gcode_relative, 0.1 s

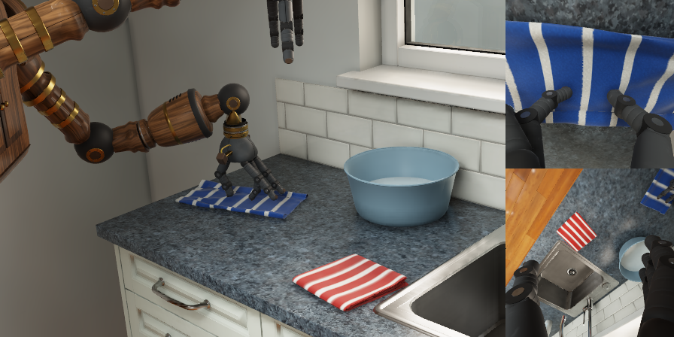R 686 31 445, 0 0 -100, 0 100 0, 126, tips 0 -75 145, 23 74 147, 0 74 147, -23 74 147. L 552 407 22, -1 1 -100, -89 45 1, 44, tips 0 31 145, 23 -102 129, 0 -30 147, -23 -100 131. Camera 682 -1374 718, -5 94 -34, 100 3 -8

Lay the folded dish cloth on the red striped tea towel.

T2 G91 G1 X1.0 Y0.1 Z-2.5 A0.0 B0.0 C0.0 S43.8
